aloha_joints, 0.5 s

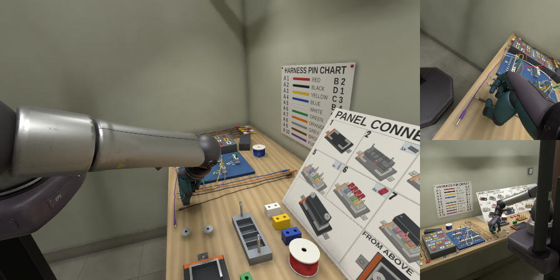R joints 53 78 66 95 -36 64 -75, 447 20 29, -23 -3 -97, -12 99 0, 5, tips 18 32 107, 18 61 108, 7 43 74, -10 40 66, -22 39 59. Torso joints 662. Base. Camera 482 -495 405, 13 93 -35, 98 -18 -12
[0.932, 1.358, 1.156, 1.656, -0.621, 1.110, -1.317, 0.05, 0.018, 0.032, 0.107, 0.018, 0.061, 0.108, 0.007, 0.043, 0.074, -0.010, 0.040, 0.066, -0.022, 0.039, 0.059, 0.662, 0.000, 0.000, 0.000]

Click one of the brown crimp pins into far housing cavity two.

[0.943, 1.393, 1.110, 1.682, -0.652, 1.059, -1.337, 0.05, 0.018, 0.032, 0.107, 0.018, 0.061, 0.108, 0.007, 0.044, 0.075, -0.010, 0.040, 0.066, -0.021, 0.038, 0.059, 0.662, 0.000, 0.000, 0.000]
